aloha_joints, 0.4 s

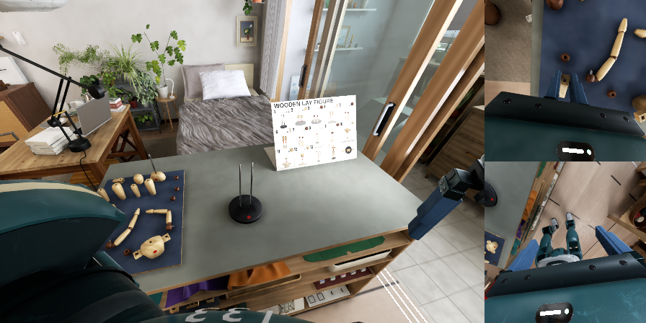R joints 95 37 -61 121 -68 115 -90, 326 -133 363, 0 0 -100, 0 -100 0, 110. L joints 76 139 -126 120 -130 24 42, 99 575 45, 34 26 -90, 60 -80 -1, 18. Torso joints 490. Base. Head 31 38. Camera 103 45 570, 67 41 -62, 52 -86 0
[1.326, 2.422, -2.206, 2.098, -2.267, 0.414, 0.725, 0.16, 1.659, 0.647, -1.059, 2.108, -1.194, 2.006, -1.577, 1.00, 0.490, 0.000, 0.000, 0.000, 0.545, 0.671]

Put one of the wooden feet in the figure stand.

[1.274, 2.219, -1.977, 2.118, -2.137, 0.620, 0.886, 0.14, 1.658, 0.648, -1.058, 2.109, -1.194, 2.006, -1.577, 1.00, 0.490, 0.000, 0.000, 0.000, 0.544, 0.671]
